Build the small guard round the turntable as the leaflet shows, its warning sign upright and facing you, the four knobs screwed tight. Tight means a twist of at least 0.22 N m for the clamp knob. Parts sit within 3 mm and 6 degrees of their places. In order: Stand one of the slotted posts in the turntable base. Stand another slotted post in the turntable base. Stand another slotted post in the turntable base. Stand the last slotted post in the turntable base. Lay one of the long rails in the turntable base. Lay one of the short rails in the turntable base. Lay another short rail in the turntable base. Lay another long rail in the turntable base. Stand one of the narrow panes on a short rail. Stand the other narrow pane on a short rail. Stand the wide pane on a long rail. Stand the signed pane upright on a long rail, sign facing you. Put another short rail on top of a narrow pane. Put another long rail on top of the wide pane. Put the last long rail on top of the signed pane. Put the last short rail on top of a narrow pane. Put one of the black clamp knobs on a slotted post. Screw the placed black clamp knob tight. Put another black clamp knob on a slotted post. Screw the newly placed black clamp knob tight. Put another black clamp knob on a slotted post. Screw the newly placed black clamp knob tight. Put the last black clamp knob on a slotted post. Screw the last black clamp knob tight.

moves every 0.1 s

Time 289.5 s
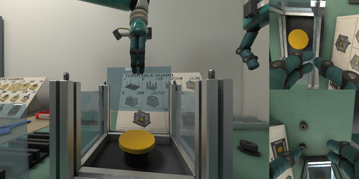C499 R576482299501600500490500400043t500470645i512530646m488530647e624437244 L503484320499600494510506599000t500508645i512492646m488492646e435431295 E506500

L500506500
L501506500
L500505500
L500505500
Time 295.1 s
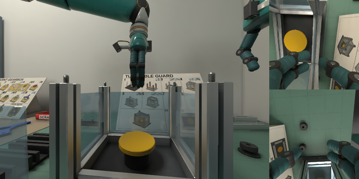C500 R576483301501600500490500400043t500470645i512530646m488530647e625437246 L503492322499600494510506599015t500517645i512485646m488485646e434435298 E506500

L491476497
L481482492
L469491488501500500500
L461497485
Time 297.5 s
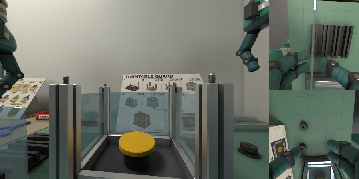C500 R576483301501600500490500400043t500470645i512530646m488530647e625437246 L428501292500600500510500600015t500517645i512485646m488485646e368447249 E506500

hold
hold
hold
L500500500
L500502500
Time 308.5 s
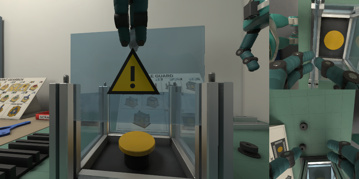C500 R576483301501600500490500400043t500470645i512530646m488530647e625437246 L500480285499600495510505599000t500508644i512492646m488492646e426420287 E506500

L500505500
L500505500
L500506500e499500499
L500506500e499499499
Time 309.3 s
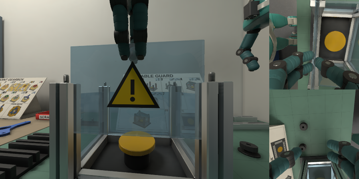C500 R576483301501600500490500400043t500470645i512530646m488530647e625437246 L500485285499600495510505599000t500508644i512492646m488492646e426421288 E506500

L500505499
L500505499
L500505500
L500505500
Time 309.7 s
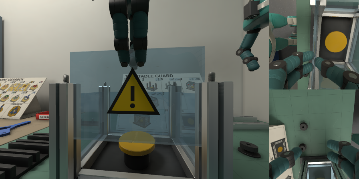C500 R576483301501600500490500400043t500470645i512530646m488530647e625437246 L500487284499600495510505599000t500508644i512492646m488492646e426422289 E506500

L500505500
L500505500
L500506500
L500506500
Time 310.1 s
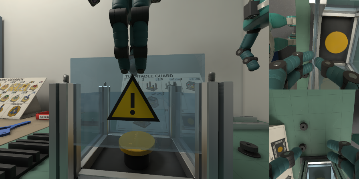C500 R576483301501600500490500400043t500470645i512530646m488530647e625437246 L500490285499600495509505599000t500508644i512492646m488492646e426423290 E506500

L500505500
L501505500
L501505500t500478488i500520489
L500505500
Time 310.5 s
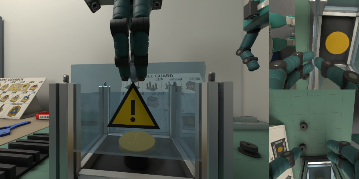C500 R576483301501600500490500400043t500470645i512530646m488530647e625437246 L500492285499600495510505599000t500508644i512492646m488492646e427424290 E506500

L499505500
L500505500
L500505500
L500506500
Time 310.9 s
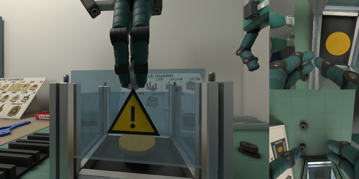C500 R576483301501600500490500400043t500470645i512530646m488530647e625437246 L500495285499600495510505599000t500508644i512493646m488492646e427425291 E506500

L500506500
L500505500
L500505500
L499505500
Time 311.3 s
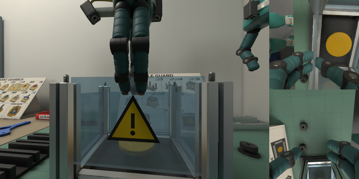C500 R576483301501600500490500400043t500470645i512530646m488530647e625437246 L500497285499600495510505599000t500508644i512493646m488492646e427426292 E506500

L499505500
L500505500
L500505500
L500505500
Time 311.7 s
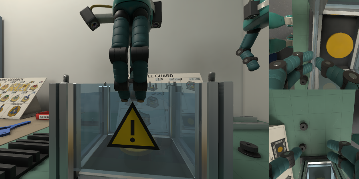C500 R576483301501600500490500400043t500470645i512530646m488530647e625437246 L500500285499600495510505599000t500508644i512493646m488492646e427427293 E506500

L500505500
L500505500
L500505500
L500505500
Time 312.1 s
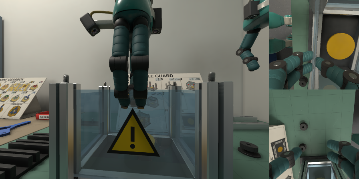C500 R576483301501600500490500400043t500470645i512530646m488530647e625437246 L500502285499600495510505599000t500508644i512493646m488492646e428428293 E506500

L500505500
L500504500
L500503500
L500502499
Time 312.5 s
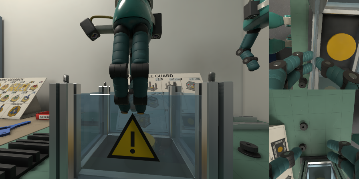C500 R576483301501600500490500400043t500470645i512530646m488530647e625437246 L500504285499600495510505599000t500508644i512493646m488493646e428429294 E506500

L500499500
hold
L500500500
hold
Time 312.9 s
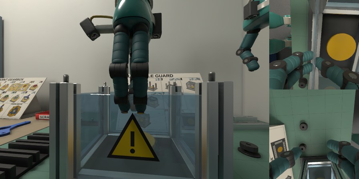C500 R576483301501600500490500400043t500470645i512530646m488530647e625437246 L500504285499600495510505599000t500508644i512493646m488493646e428429294 E506500

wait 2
Lt500484493i500514493m500514494
Lt500495498i500504498m500504498
Lt500501500i500499500m500499500
Lt500502500i500498500m500498500
Lt500503500i500497500m500497500
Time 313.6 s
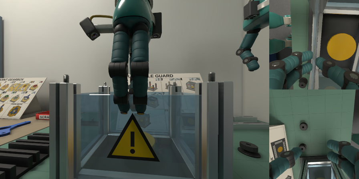C500 R576483301501600500490500400043t500470645i512530646m488530647e625437246 L500504285499600495510505599003t500511645i512490646m488490646e428429294 E506500

Lt500504500i500496500m500496500
Lt500515500i500487500m500487500
Lt500519500i500482500m500482500
Lt500515500m500484500
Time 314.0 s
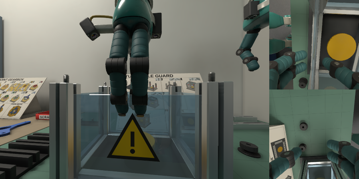C500 R576483301501600500490500400043t500470645i512530646m488530647e625437246 L500504284499600495510505599032t500526645i512477646m488477646e428429294 E506500

Li500490500
hold
hold
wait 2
L500499500
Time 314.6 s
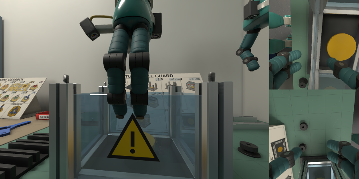C500 R576483301501600500490500400043t500470645i512530646m488530647e625437246 L500504284499600495510505599043t500531645i512470646m488470646e428429294 E506500

L500496500
L500491500
L500485501
L500480501
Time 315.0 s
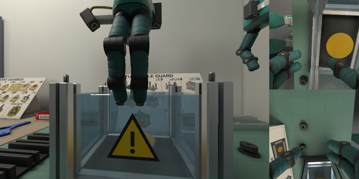C500 R576483301501600500490500400043t500470645i512530646m488530647e625437246 L500499285499600495510505599043t500531645i512470646m488470646e427427293 E506500

L499474500
L498471501
L494472502
L487476505
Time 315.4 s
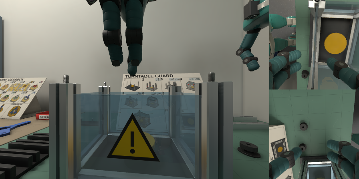C500 R576483301501600500490500400043t500470645i512530646m488530647e625437246 L498487285499600495510505599043t500531645i512470646m488470646e425424290 E506500

L476485510
L466494513
L461499514501500500500e463507488
L461500514e463507486
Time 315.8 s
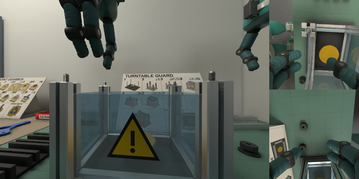C500 R571488302501600500490500401043t500470645i512530646m488530647e619442246 L478489292500600496510504599043t500531645i512470646m488470646e406430287 E506500

L461500513501500500500e465509486
L461500513
L461501513
L462501514501500500500
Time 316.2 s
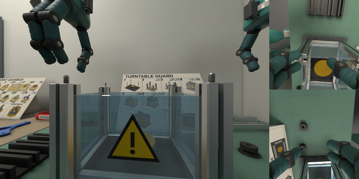C500 R576483301501600500490500400043t500470645i512530646m488530647e625437246 L468484296500600496510504599043t500531645i512470646m488470646e396431279 E506500

L462500514
L461499514
L461500515501499501500
L462501515
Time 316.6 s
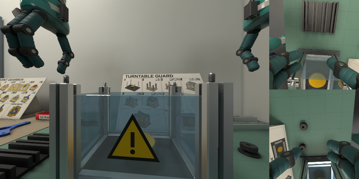C500 R576483301501600500490500400043t500470645i512530646m488530647e625437246 L449484303500600498509502600043t500531645i512470646m488470646e384436271 E506500

L466500513501500500500
L471499512
L476499509
L480499507501500501500
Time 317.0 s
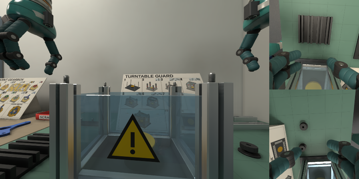C500 R571488301501600500490500401043t500470645i512530646m488530647e619442246 L432489309501600499510501600043t500531645i512470646m488470646e373445267 E506500

L485500506
L490501504
L495500502
hold
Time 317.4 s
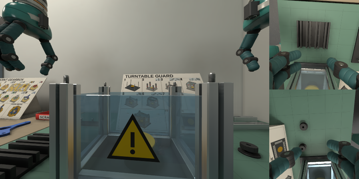C500 R576483301501600500490500400043t500470645i512530646m488530647e625437246 L433484309500600499509501600043t500531645i512470646m488470646e377441263 E506500

hold
hold
R504501502
R508503504
R512505505
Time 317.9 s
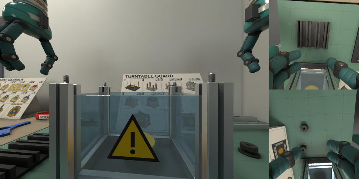C500 R574489303501600500490500400043t500470645i512530646m488530647e620443246 L428489311500600499510501600043t500531645i512470646m488470646e371446265 E506500

R515507507
R520508509500501500500
R525509511
R530511512500501500500
